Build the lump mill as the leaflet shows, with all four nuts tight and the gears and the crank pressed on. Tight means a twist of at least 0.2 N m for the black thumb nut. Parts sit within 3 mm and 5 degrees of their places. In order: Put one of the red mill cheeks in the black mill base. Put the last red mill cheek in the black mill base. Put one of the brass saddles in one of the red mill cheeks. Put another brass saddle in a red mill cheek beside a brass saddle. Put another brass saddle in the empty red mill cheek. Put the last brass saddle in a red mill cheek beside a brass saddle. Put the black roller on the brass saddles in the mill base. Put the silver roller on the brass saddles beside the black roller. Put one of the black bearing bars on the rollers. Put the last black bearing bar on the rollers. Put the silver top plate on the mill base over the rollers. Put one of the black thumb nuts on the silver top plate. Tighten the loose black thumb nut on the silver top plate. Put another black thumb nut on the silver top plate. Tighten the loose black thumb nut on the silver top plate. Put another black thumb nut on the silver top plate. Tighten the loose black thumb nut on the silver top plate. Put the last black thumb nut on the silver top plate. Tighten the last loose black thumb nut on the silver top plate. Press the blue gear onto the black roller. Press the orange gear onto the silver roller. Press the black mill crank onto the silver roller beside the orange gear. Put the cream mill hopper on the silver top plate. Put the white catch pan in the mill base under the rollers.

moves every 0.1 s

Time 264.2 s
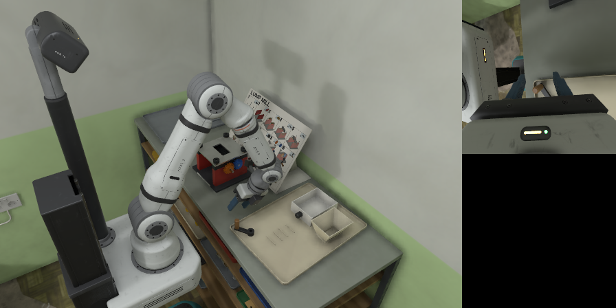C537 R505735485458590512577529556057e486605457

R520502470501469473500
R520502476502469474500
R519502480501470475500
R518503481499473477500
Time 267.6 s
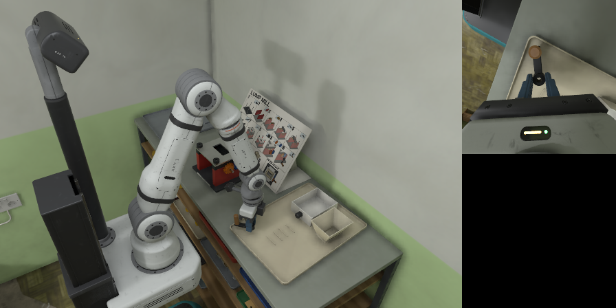C537 R516742470501600500540500592025e478601452

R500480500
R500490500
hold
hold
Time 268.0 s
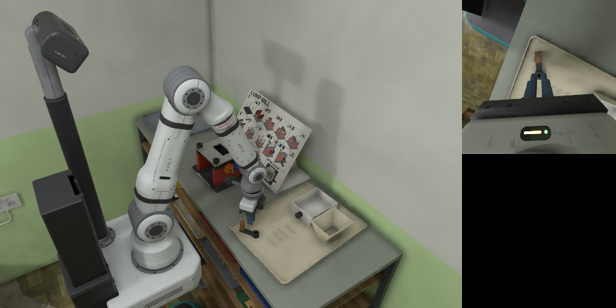C537 R516736470501600500540500592004e473598450

hold
R507499496500501500535
R513499493500502500500
R513505494
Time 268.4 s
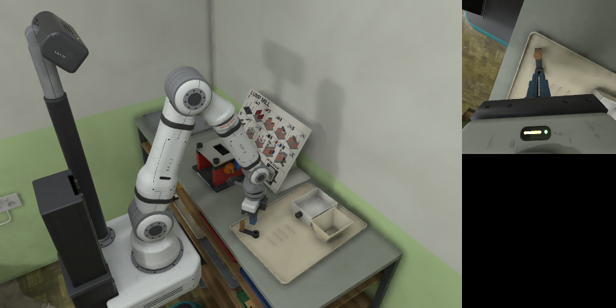C537 R519736469501600500542500591007e474599450

R507511497
R503509499
hold
hold
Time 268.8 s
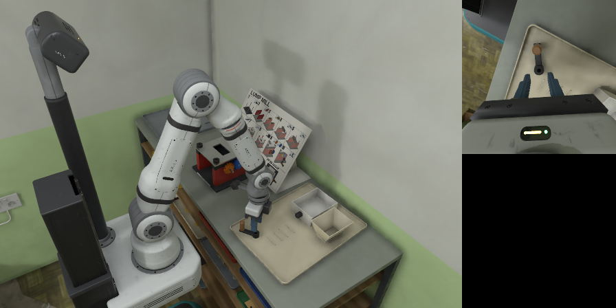C537 R521739468501600500542500591035e478601450

hold
R500508500500501500500
R500517500
R500523500500501500500
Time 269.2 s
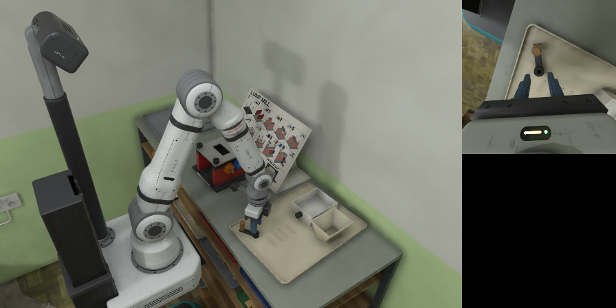C537 R521743468501600500543500590035e481602452

R500523500
R499519500
R499514500
R500508500
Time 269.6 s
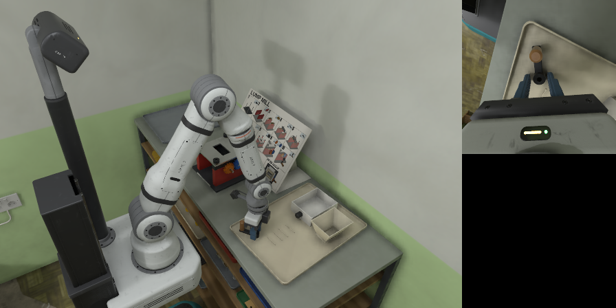C537 R520751468501600500543500590035e488606455

hold
hold
hold
R499500500500500500465
hold
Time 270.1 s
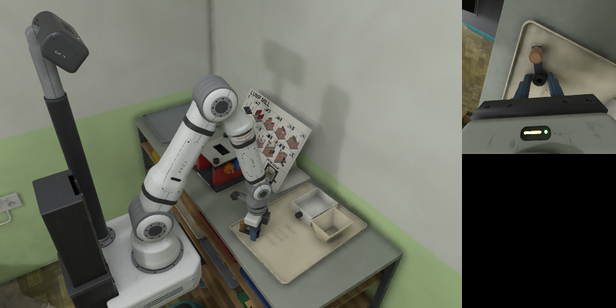C537 R520752468501600500543500590035e489607455

hold
hold
hold
hold
R501495500
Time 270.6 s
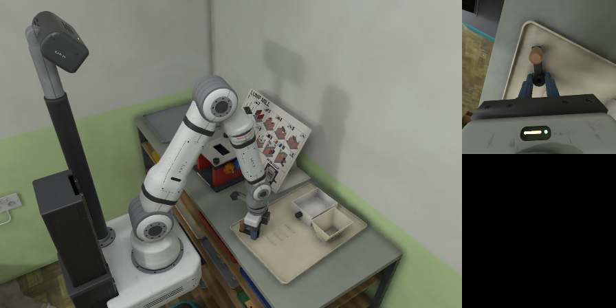C537 R520752468501600500543500590024e489607455

R501487500
R500478500
R499471500
R500471500
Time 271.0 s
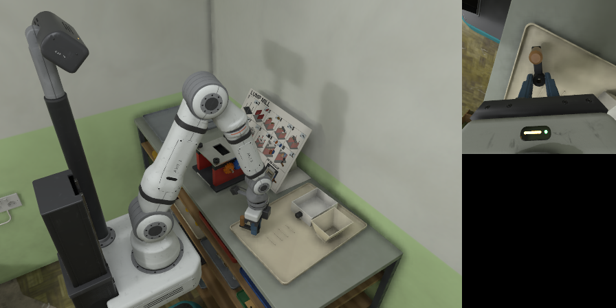C537 R520744468501600500543500590024e482602452

R500476500
R500485500
hold
hold
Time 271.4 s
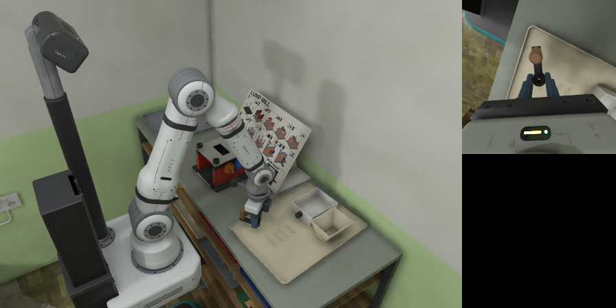C537 R520737468501600500543500590024e475599449

hold
hold
R498488502500501500500
R496479505500503501500
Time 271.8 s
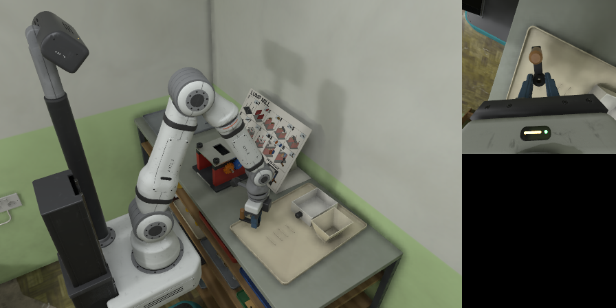C537 R520735468501600500544500590024e474599449

R492479508501514506500
R489488510502526512500
R489495512501532516500
R488497512500534517500
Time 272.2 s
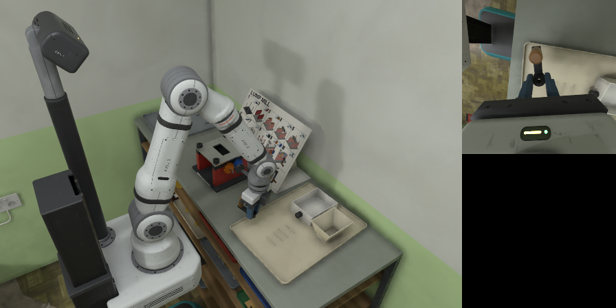C537 R516729472487599503569507572024e472598448

R488498513498534518500
R488498513496534518500
R488499516495534519500
R486499519495534519500
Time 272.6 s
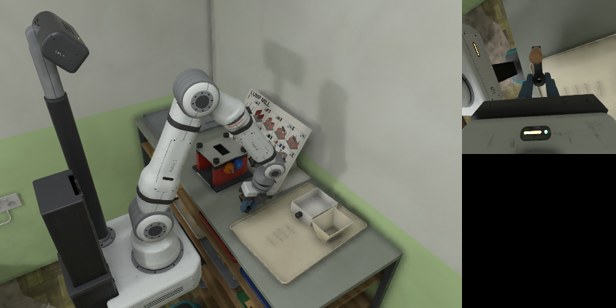C537 R511728479465593510590530530024e479601451

R487498520494533520500
R489498519494532520500
R491498518494531521500
R491497518493531522500
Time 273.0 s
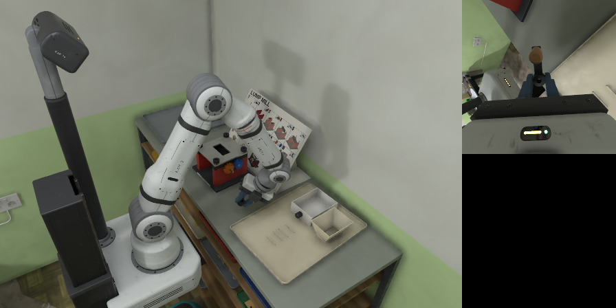C537 R507728487447582523581557484024e487605453

R492497520491530523500
R492497522490529524500
R493497523490528525500
R495496523491528525500
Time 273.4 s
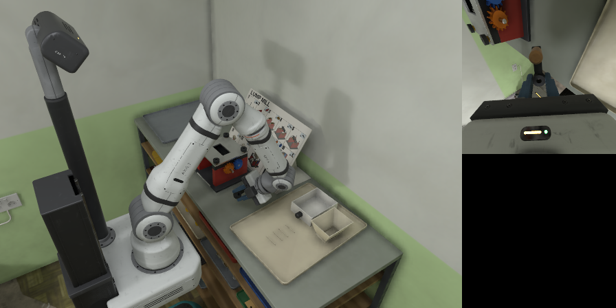C537 R504727496435565539543574448024e495610455

R497496522491527526500
R498496521491526527500
R500496521491524528500
R500496521491523530500
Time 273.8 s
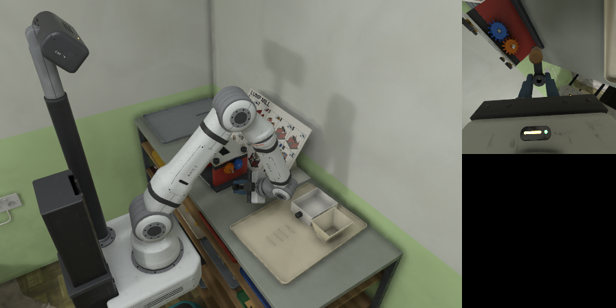C537 R504725505431545557490572431024e502616457

R502496522491522531500
R504496523491522531500
R506495521492521531500
R506495518493520532500
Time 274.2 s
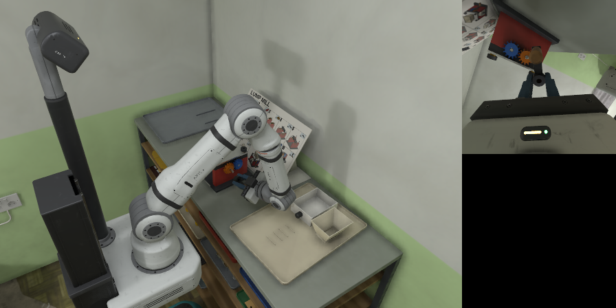C537 R506724514436523574441546434024e509623459

R507497516494518534500
R507500516495515533500
R503512518496507527500
R498523519497499519500
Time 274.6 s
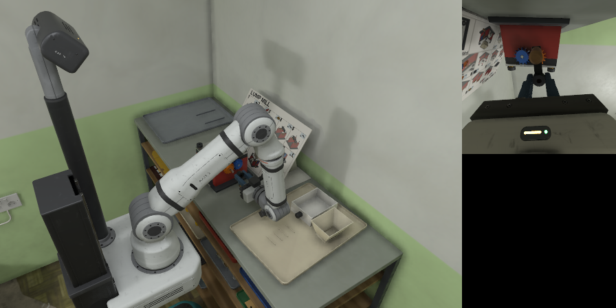C537 R508725521446502584416508446024e516633463

R492521521498497510500
R489511519
R490502511
R496500504
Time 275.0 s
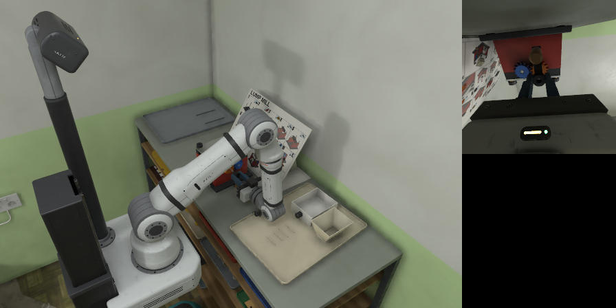C537 R504731529444499583417500444024e518640471

hold
hold
R497500504
R495500508
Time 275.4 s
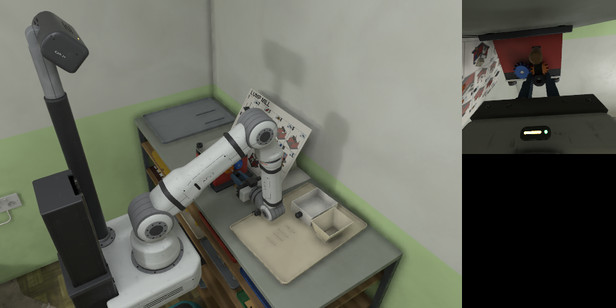C537 R504731529444499583417500444024e518640472

R494500509
R495500507
R496500505
R496500505
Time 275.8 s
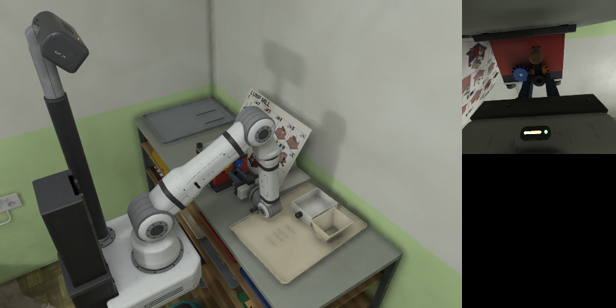C537 R502731532444499583417500444024e517640474

R497500504
hold
hold
hold
R498500502
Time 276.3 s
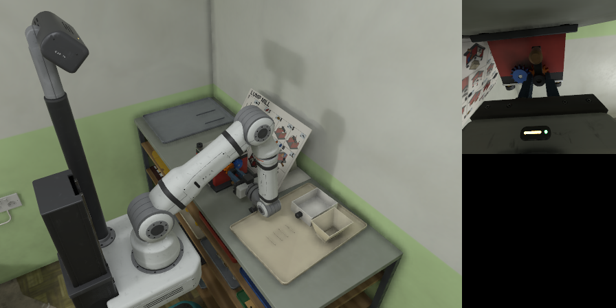C537 R501731533444499583417500444024e516640475

R496500505
R495500507
R495499507
hold
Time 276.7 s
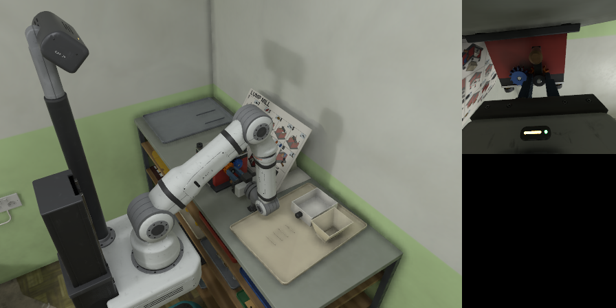C537 R500731535444499583417500444024e515640477

R497500503
hold
hold
R499500501
R500500500
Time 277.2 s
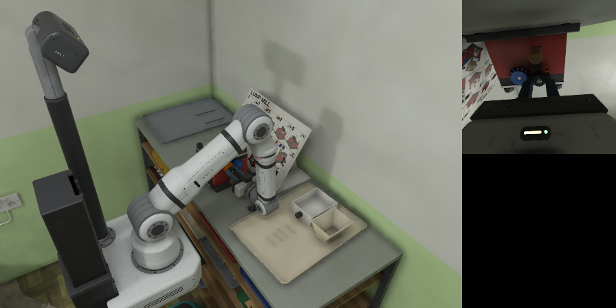C537 R500731535444499583417500444024e515640477

R500500499
R501500499
hold
R501500499
R501500499
hold
R501500499
hold
R501500499500500500521
hold
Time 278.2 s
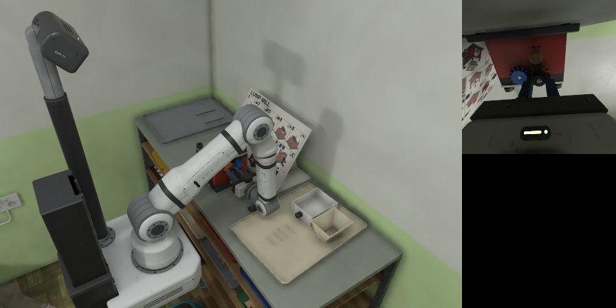C537 R500731535444499583417500444024e515640477

hold
hold
hold
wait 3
R500500499
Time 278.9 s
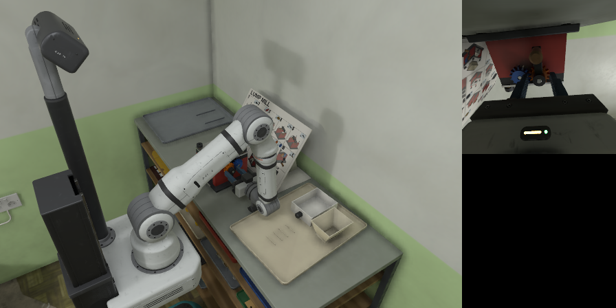C537 R500731535444499583417500444045e515640477

R505500492
R511497484
R513486482501502498500
R512473485502503495500
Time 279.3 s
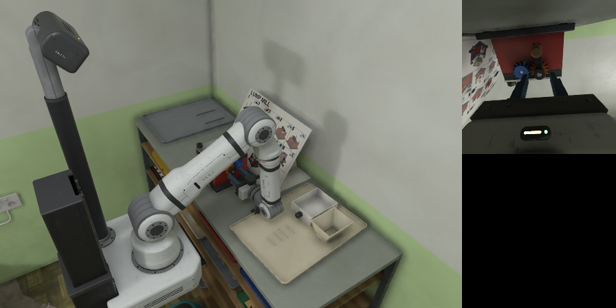C537 R504729530445499583417501445045e517638472

R516465484502502488500
R523466481501498481500
R527480476498489474500
R530496473496481470500
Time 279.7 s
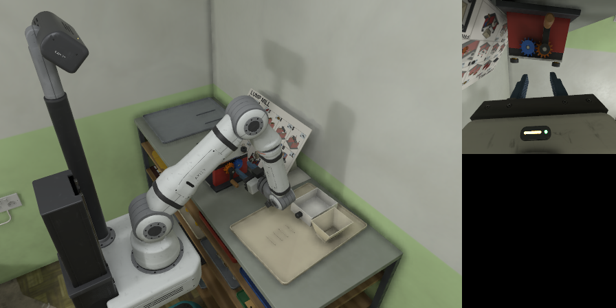C537 R513717522443513581422522441045e509624461

R537505468494478468500
R544507464494478467500
R547507463494478467500
R548507463493478467500
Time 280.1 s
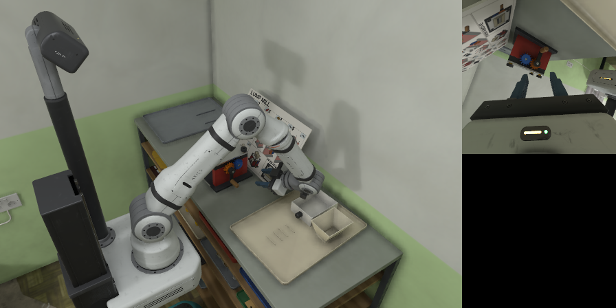C537 R530719507435548559460544419045e507620455

R552507463492479468500
R556506462492480468500
R559506461491480469500
R560505462490480469500
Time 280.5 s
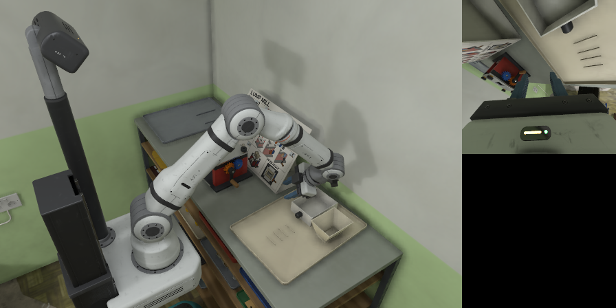C537 R552721491451580534506542409045e507619452

R559504463489480469500
R558504464488480469500
R556505466487480470500
R552506469487482473500
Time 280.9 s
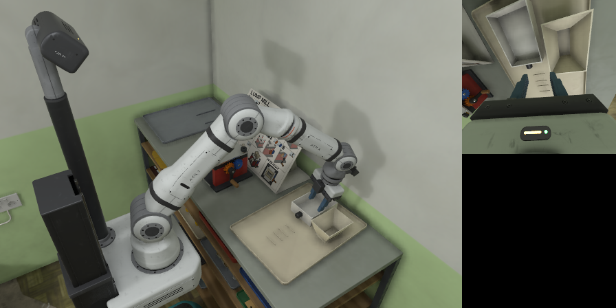C537 R576722476484598509545515412045e506618451

R540509477491488483500
R525512485496495493500
R512510493
R504504498499500499500
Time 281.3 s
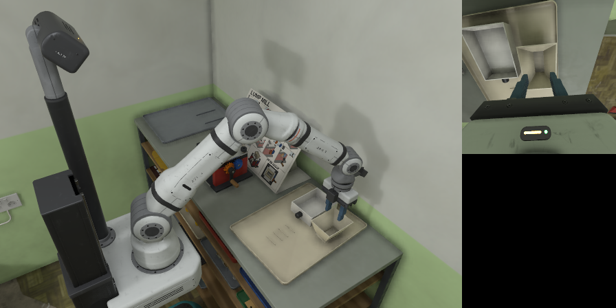C537 R588726469499600500555501417045e509621450

hold
hold
hold
hold
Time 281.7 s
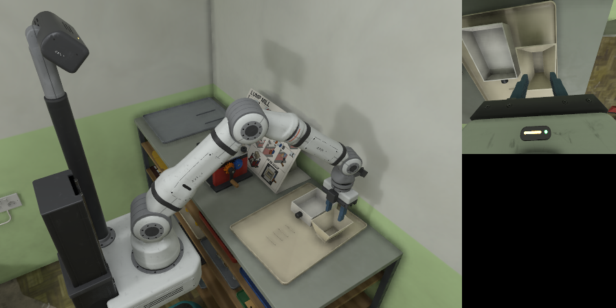C537 R588726469499600499555500417045e509621451

R499502501500500500540
R499504501500500500540
R499505501500500500540
R500505500500500500540
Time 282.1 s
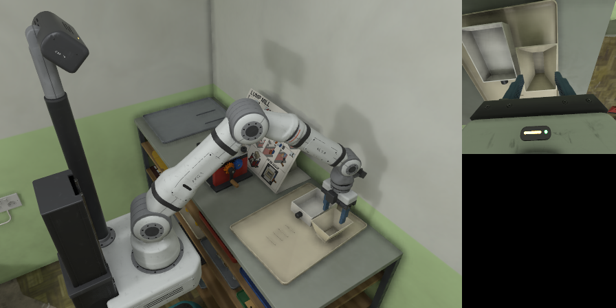C537 R588728469499600499555500417069e510621451

R500504500500500500540
R500504500500500500533
R500505500
R500506500
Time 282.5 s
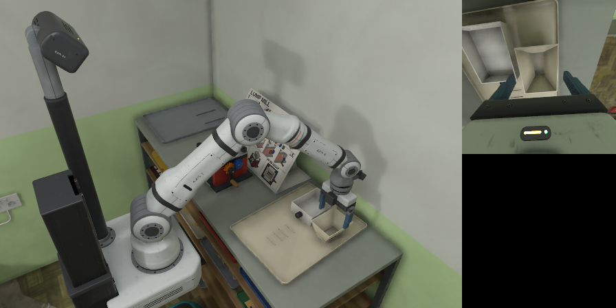C537 R588730469499600499555500417105e510622451

R500505500
R500506500
R499509500
R499513500
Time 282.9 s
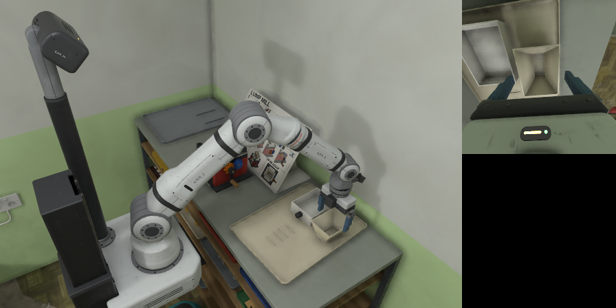C537 R588733469499600499555500417106e512623451

R500516500
R500516500
R500511499
hold
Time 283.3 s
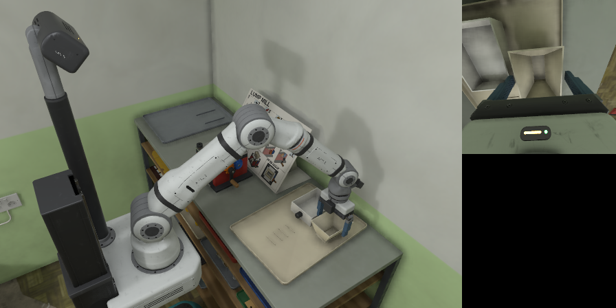C537 R588739469499600499555500417106e514626452

hold
hold
R500499500500500500460
R500499500500500500460
R500500500500500500460
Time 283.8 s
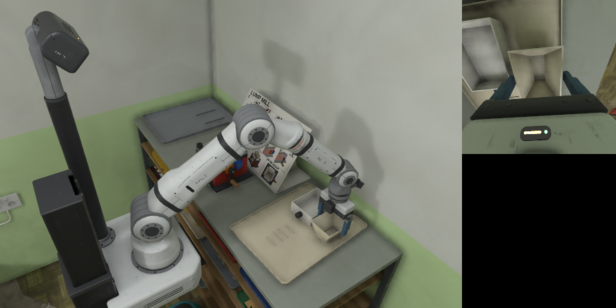C537 R588739469499600499555500417095e514626452

R499500500500500500460
R499500500500500500490
R500500500500500500490
R500499500500500500490
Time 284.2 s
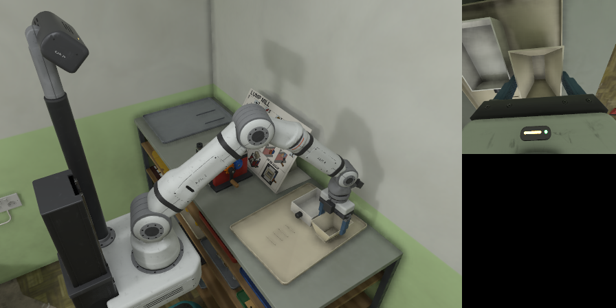C537 R588738469499600499555500417089e514626452

R500492501
R500482501
R500473500
R499469500
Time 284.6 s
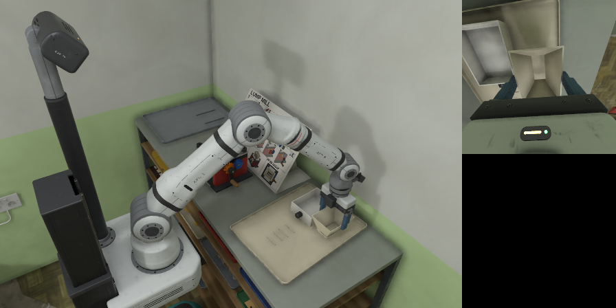C537 R588731469499600499555500417089e511623451

R500472500
R500480500
R500490500
hold
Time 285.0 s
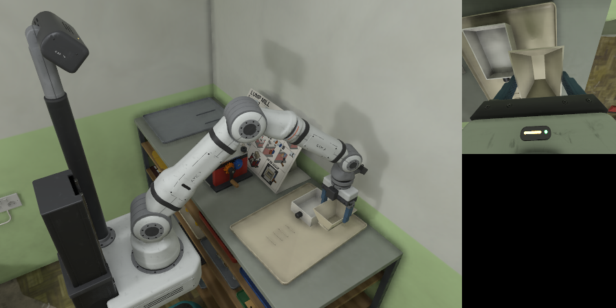C537 R588724469499600499555500417089e508620451

hold
R499487500
R497473502
R488459510
